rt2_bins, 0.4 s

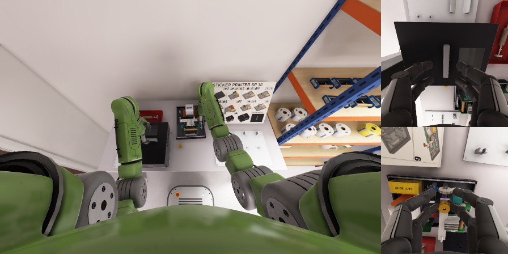R 579 -73 113, 0 0 -100, -99 -15 0, 32, tips 18 -24 147, 18 24 147, -18 17 148, -18 -19 149. L 408 253 188, 0 0 -100, 100 0 0, 46, tips 18 31 147, 18 -31 147, -18 -31 146, -18 31 147. Base. Head 0 60. Camera 99 1 827, 50 0 -87, 0 -100 0

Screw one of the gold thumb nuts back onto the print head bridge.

0 123 129 128 128 129 70 191 128 128 128 128 128 128 128 128 128 128 128 128 128 128 128 128 128 128 161 128 128 128 128 128 128 128 128 128 128 128 128 128 128 128 128 128
